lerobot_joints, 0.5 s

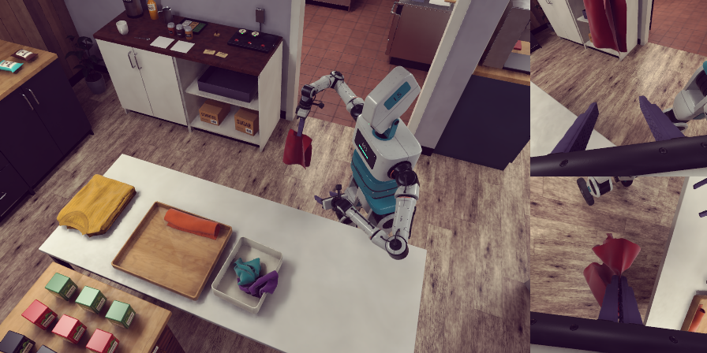R joints 56 90 -35 127 -75 92 75, 351 -338 276, 18 19 -97, 56 79 26, 3. L joints 61 57 -87 129 84 -36 -25, 327 13 132, 3 -77 -64, -100 -5 0, 77. Torso joints 405. Base. Camera 945 1064 1721, -17 -62 -77, -96 27 -1
{"right_j1.pos": 56.3, "right_j2.pos": 89.7, "right_j3.pos": -35.2, "right_j4.pos": 127.1, "right_j5.pos": -75.4, "right_j6.pos": 91.8, "right_j7.pos": 75.2, "right_grip.pos": 3, "left_j1.pos": 61.4, "left_j2.pos": 56.9, "left_j3.pos": -87.2, "left_j4.pos": 128.8, "left_j5.pos": 83.7, "left_j6.pos": -35.6, "left_j7.pos": -25.0, "left_grip.pos": 60, "t1.pos": 404.7, "forward.pos": 0.0, "left.pos": 0.0, "turn_left.pos": 0.0}

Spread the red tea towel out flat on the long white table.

{"right_j1.pos": 56.4, "right_j2.pos": 89.5, "right_j3.pos": -35.2, "right_j4.pos": 127.1, "right_j5.pos": -75.5, "right_j6.pos": 92.1, "right_j7.pos": 75.4, "right_grip.pos": 0, "left_j1.pos": 61.3, "left_j2.pos": 57.1, "left_j3.pos": -87.2, "left_j4.pos": 128.9, "left_j5.pos": 83.5, "left_j6.pos": -35.5, "left_j7.pos": -24.9, "left_grip.pos": 60, "t1.pos": 404.7, "forward.pos": -6.6, "left.pos": 0.5, "turn_left.pos": -16.3}
